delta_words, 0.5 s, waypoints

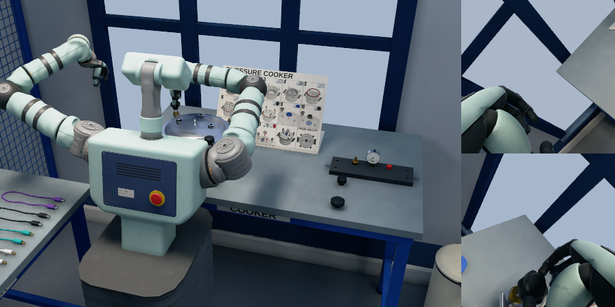R -214 877 1795, -9 100 -2, 12 3 99, 19, tips 13 17 91, 14 60 92, 5 38 53. L -486 808 1830, 0 100 0, -28 0 -96, 18, tips 14 -18 91, 14 -60 92, 5 -37 63. Base. Camera 1924, -1 52 85, 100 1 0

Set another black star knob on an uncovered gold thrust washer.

R down 9 away 1 close 15t500507497i502491497m500500500 L right 0 tipaway 0t499500500i500500500m500500500 B500500500
